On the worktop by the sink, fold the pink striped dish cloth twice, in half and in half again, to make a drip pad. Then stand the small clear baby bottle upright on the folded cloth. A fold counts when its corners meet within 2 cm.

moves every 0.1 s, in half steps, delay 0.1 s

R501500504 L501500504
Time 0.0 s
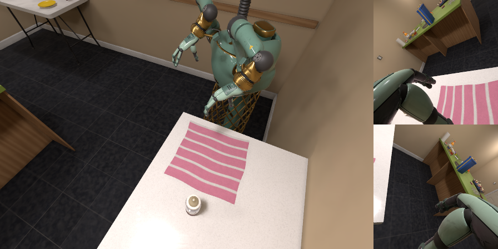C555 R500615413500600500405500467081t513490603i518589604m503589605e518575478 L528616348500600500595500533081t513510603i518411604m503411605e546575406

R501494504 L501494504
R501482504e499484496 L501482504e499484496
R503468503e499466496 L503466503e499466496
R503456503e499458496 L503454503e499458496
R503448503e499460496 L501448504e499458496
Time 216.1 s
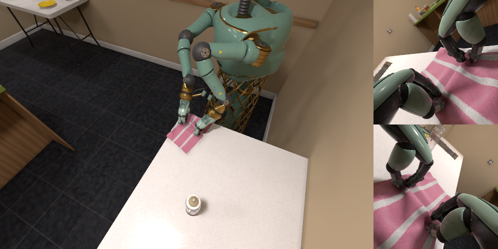C555 R498676378508599493455497411001t514536602i518548604m504552603e500609452 L516675362494600502579503561001t514464602i517452604m504448604e515590392

Lt501488495i500509497m500505499
R502508506m500496499
Rt501512495i499490496
Lm500506498
Li499510496
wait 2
Li500510496
R501502504 L503500501
R501484504 L502482499501500497500
R500462500499502503500 L501460497503500497500
R499440496496500506500i500489496m500497500 L499442496503498497500t501487494
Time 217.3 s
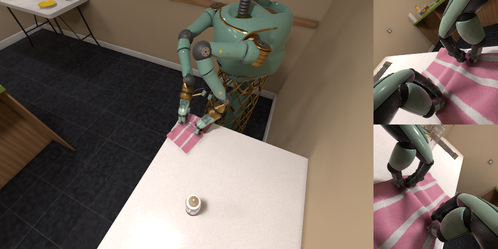C555 R498674377508599493455497411000t513536602i517548604m504550603e500608452 L516674361495600502579502561000t514464602i517452604m504452603e515588392

R496430495492498509500 L496432493
R493428492489498510500t502513495 L494428489500496500500
R491430486487496511500m500497499 L493430486499496503500e542424498
R490434482487494511500t501514494i498489496 L490432482497496503500e548428498
R488436479485494512500i498488496m500496499 L487434479497494503500e546440505
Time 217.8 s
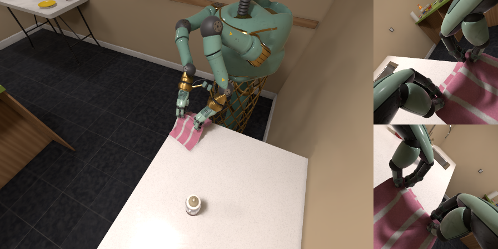C555 R495656374500599485457487411000t514536603i519548605m504549604e497597453 L514656358496600503577501563000t514463602i517452604m504452603e523567394

R485440475482494515500 L485440475495494504500
R483446474478494516500i499487495 L485444474491494505500
R481452470474494517500t502515493m500496498 L481450470488494508500
R480458471475494519500 L481456470488494508500
R483468476478496516500 L485466475490494508500
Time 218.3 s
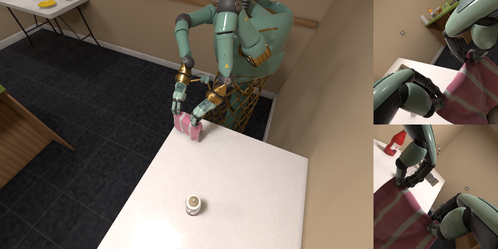C555 R490640365488594467465465413000t513536603i518547605m504548604e497592453 L510640350491600497574509567000t514463602i517452604m504452603e533555397

R490478482483496512500 L490476482494496506500t501487495
R496490493 L496488493
L501496502498500501500i499511496
Lt501487494m500503499
hold
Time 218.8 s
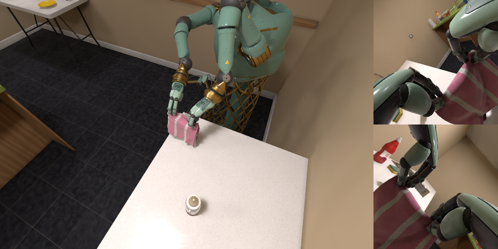C555 R487635359482588456472453417000t513536603i518547605m503548604e498594452 L507634345488599492571515569000t514463602i517451605m504452603e535553398

Li500512495
hold
R504500507498500501500 L501502504
hold
hold
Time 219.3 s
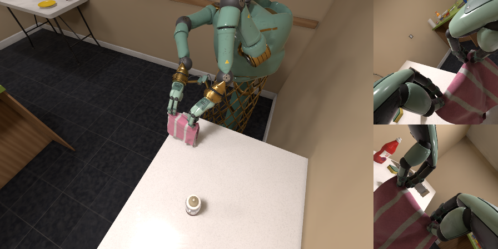C555 R487635360481588456472452417000t513536603i518547605m503548604e498594453 L507635346488599491571515569000t513463602i517452605m504453603e535553398

hold
hold
hold
hold
hold
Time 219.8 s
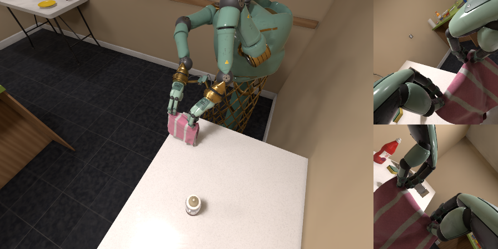C555 R487635360481588456472452417000t513536603i518547605m503548604e497595453 L507635346488599491571515569000t514463602i517452605m504453603e535553398

hold
hold
hold
hold
hold
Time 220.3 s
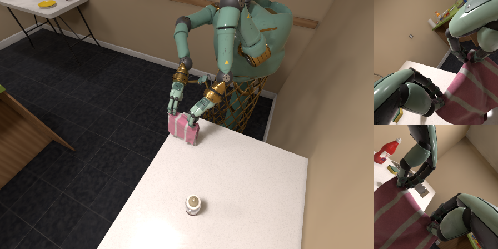C555 R487635360481588456472452417000t513536603i518547605m503548604e497595453 L507635346488599491571515569000t514463602i517452605m504453603e535553398

hold
hold
hold
hold
hold
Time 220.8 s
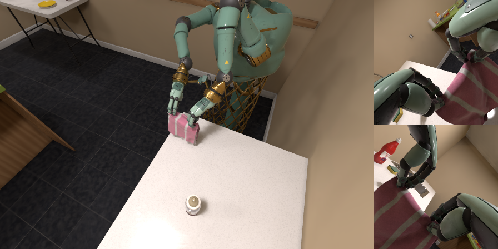C555 R487635360481588456472452417000t513536603i518547605m503548604e497595453 L507635346488599491571515569000t514463602i517452605m504453603e535553398

hold
hold
hold
hold
hold
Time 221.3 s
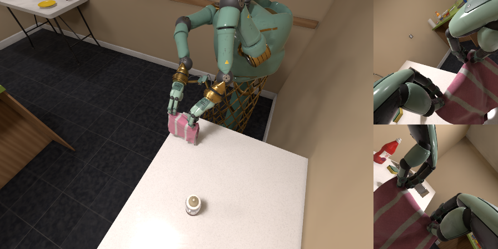C555 R487635360481588456472452417000t513536603i518547605m503548604e497595453 L507635346488599491571515569000t514463602i517452605m504453603e535553398

hold
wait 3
R506512504502500499500 L507512502502500499500
R510526503504500499500 L509526501
R514530504505502496500e509522489 L511530501503500497500
R513526508506504494500 L512528504505502496500
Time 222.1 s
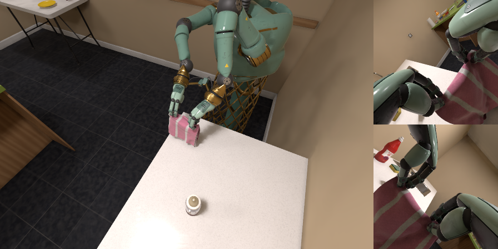C555 R488639359482589457471454416000t513536603i518547605m503548604e498596452 L508639346488599493571513569000t514463602i517452605m504453603e533555397

R518522515512506492500 L512524511506506494500
R520518523515508488500 L515518518508508493500
R522516528517508488500 L517516519510508492500
R520516529517508488500 L515516520510508492500
R519516525515508488500 L513516519508508493500
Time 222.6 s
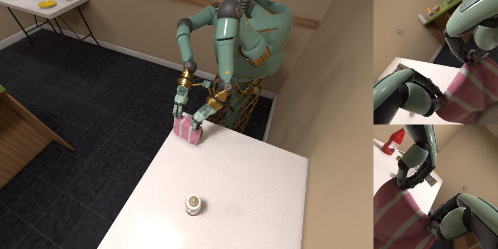C555 R493645364488595470462468413000t513536603i518547605m503548604e499596451 L511644349494600501576504565000t514463602i517452605m504453603e533557392

R516514522513508489500 L512514517506508494500
L508508512505504496500
R505502509
hold
hold
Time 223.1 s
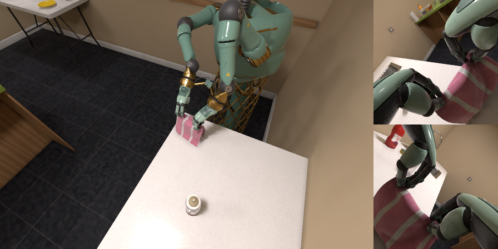C555 R495647367493597477456477413000t513536603i518547605m503548604e500594451 L513647351498600506578498562000t514463602i517452605m504453603e534557389

hold
R507498508501500497500 L506500506502502499500
R511498513505500496500 L510500511503502497500
R512498515505500496500 L511498513503500497500e500500500
R512498515505500496500 L512498515505500496500
R512498517504500494500 L510500516505500496500
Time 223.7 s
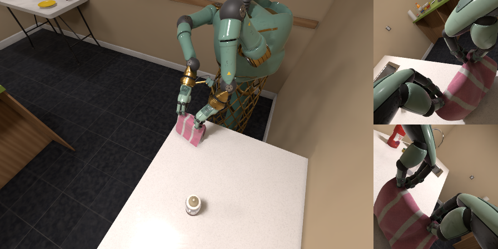C555 R497647369496598481456481412000t513536603i518547605m503548604e499593452 L515647353500600509579494561000t514463602i517452605m504453603e535555390

R512498515 L509500514503500497500
R508500510501500497500 L507500508501500497500
Rm500497499 L504500505
hold
hold
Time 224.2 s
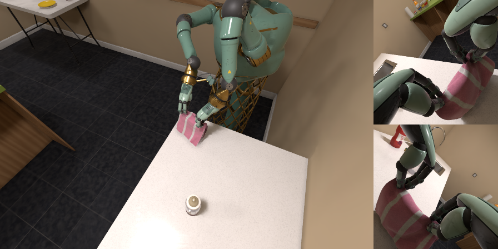C555 R498647370498598482455483412000t513536603i518547605m503548604e499592452 L516647355502599510579492561000t514463602i517452605m504453603e536555390

hold
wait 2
R509506514504500499500 L508506512505502496500
R518514521507500496500 L517514519510502492500
R522518526506502494500 L520518523511502490500
R522518526506502494500 L520518523511502490500
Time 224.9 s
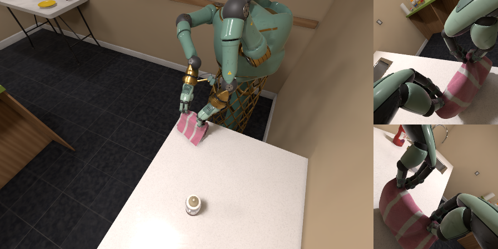C555 R500649373500599485455487412000t513536603i518547605m503548604e498592453 L518649357506599515579486560000t514463602i518452605m504453603e536555388

R522520526508502493500e496514501 L519520523509502490500
R521520524508502493500 L519522523508502493500
R519520525507502496500 L520522523506502494500
R519520525507502496500 L520520523506502494500
R519520523506502494500 L519520523506500494500
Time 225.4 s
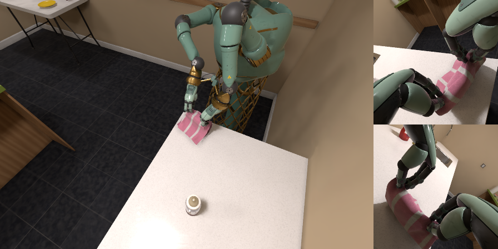C555 R506654379506599492452495412000t513536603i518547605m503548604e497593454 L523654363514596523579475557000t514463602i518452605m504453603e535557386

R518518521506500494500 L517518519507500496500
R513510514 L511510513
R506502506502500499500
hold
hold
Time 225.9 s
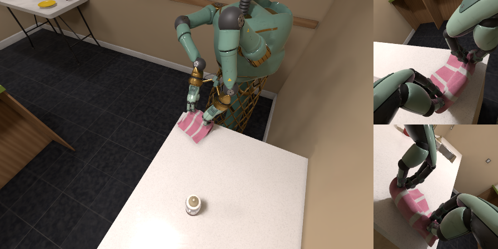C555 R509657382509599495452500412000t513536603i518547605m503548604e496594454 L526657366516595526578471556000t513463602i518452605m504453603e533559384

hold
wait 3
R503500509501500497500 L504500511502500495500
R506500517503500497500 L506502519508500491500
R508500523504500494500 L507502521509500490500
R507500521 L506500519508500491500
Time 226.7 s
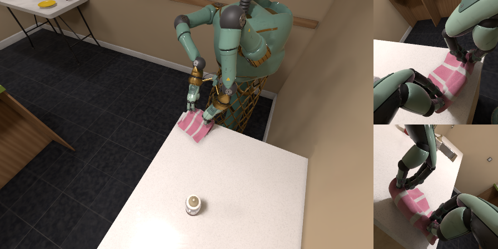C555 R509657384511599497452503412000t513536603i518547605m503548604e496594455 L527657368520593530577466555000t513463602i518452605m504453603e534558384

R506500513501500497500 L505500513504500494500
R504500507502502499500
hold
R501500504500500500500
R501498504 L503500503e495504498
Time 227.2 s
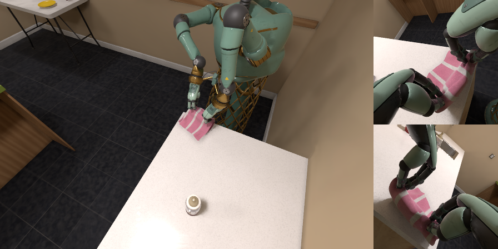C555 R510657386513599499451505413000t513536603i518547605m503548604e495593456 L527657370524592532575462553000t513463602i518452605m504453603e536557383

R501490504e500496500 L504490505e495494498
R501474504e500480500 L502474506e499478496
R502460506e501464497 L501460504e502464493
R504456505e501458497 L503456503e502460493
R503460503e501464497 L503462503e497464492
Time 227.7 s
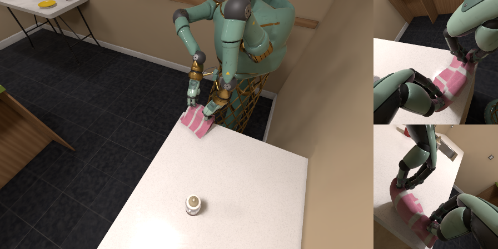C555 R510651386513599498452505413000t513536603i518547605m503548604e495588456 L527651370524592532575462553000t513463602i518452605m504453603e536552383

R501472504e501476497 L503474503e496476493
Le496492495
hold
hold
hold
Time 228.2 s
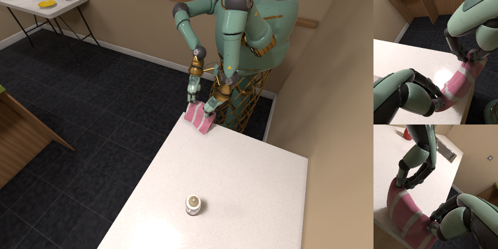C555 R510646386513599498452505413000t513536603i518547605m503548604e495583456 L527646369524592532575462553000t513463602i518452605m504453603e535546383

hold
R503496503 L501498504
R497486497495500504500 L495486498497500503500
R490472489488500508500 L488472489492502509500
R483464481481500513500 L483462481487500513500
R478460474478498516500 L478460474484500516500
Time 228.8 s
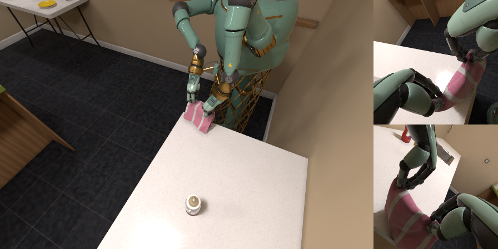C555 R508643384510599494452500412000t513536603i518547605m503548604e495581456 L526643368521593530577465554000t513463602i518452605m504453603e538544384

R474464469475498519500 L474464469481500519500
R471472465471498520500 L471470464477500520500
R469480464471496520500 L467478460476500521500
R468486462474498522500 L467484460476500523500
R467494459474498522500 L465494459476502523500
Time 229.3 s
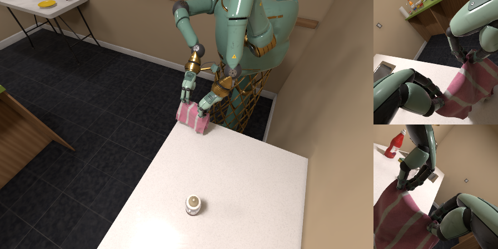C555 R500634374493595471456471415000t513536603i518547605m503548604e495582457 L517634357504599512581489558000t514463602i518452605m504453603e538541390

R467502459473498520500 L466500457476502523500
R468506462477498519500 L469504460477502520500
R472506467481500517500 L474504467481502517500
R479504476484500514500 L480504477486500513500
R487502486488500508500 L487502486489500510500
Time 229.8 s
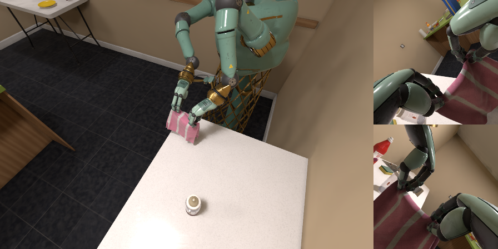C555 R490634361478584451465446423000t513537603i518547605m503547604e498592453 L507634345485599492581517556000t514462602i518452605m504453603e530550388

R495500498493500504500 L494500494494500506500
L500498500497500503500
hold
hold
hold
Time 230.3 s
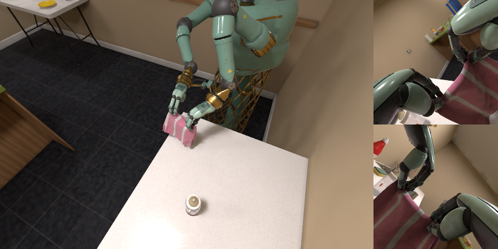C555 R488635359474581447467441426000t513537603i518547605m503547604e499595452 L505634342480597487580524555000t514462602i518452605m504453603e528552387

hold
hold
hold
hold
hold
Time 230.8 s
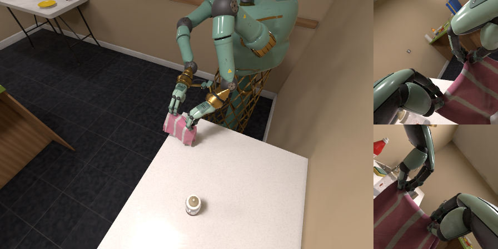C555 R488635358474581447467441426000t513537603i518547605m503547604e499595452 L505635342480597487580524555000t514462602i518452605m504453603e528552387

hold
hold
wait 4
R506486506502498499500 L506486506502498499500
R510472509505498496500e496480499 L510472511505496496500
R511460513506498494500 L513464514505496496500
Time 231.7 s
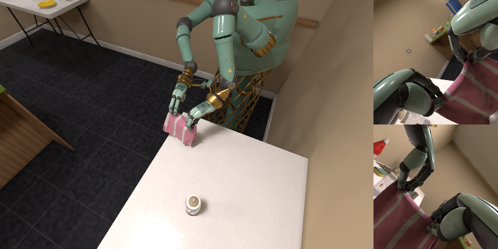C555 R488634359475581447468441426000t513537603i518547605m503547604e499594452 L505634342481597487580523556000t514462602i518452605m504453603e529551387

R513456514506498494500 L516460516504496494500
R516458516507498496500 L518458515506494494500e531466523
R517460518507496496500 L520460516506494494500
R519464519508496493500 L524464519506494494500
R524468519508496493500 L525470523509494495500
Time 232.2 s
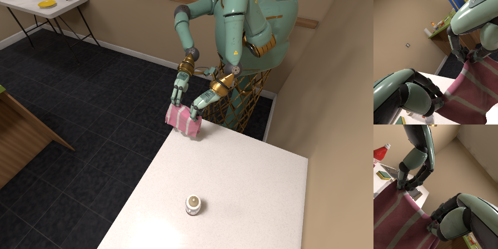C555 R492623362480585452466448421000t513537603i518547605m503547604e496583454 L510623346486599492578516561000t513462602i518452605m504453603e538541395

R524472521509496495500 L527474524509496495500
R524478521509496495500 L527478523506496494500
R521482518507496496500 L522482520504496494500e527486512
R515488514505496496500 L516486516503496497500e516492509
R508494510 L510492509e507498502
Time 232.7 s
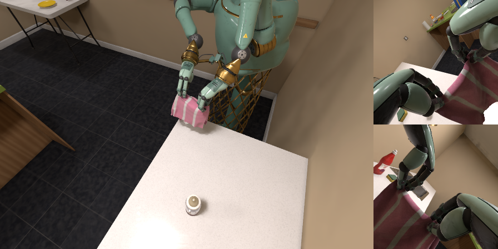C555 R498616366487590458467456416000t513537603i518547605m503547604e497573457 L516616351491600498576508565000t513462602i518452605m504453603e550534400

hold
hold
hold
hold
hold
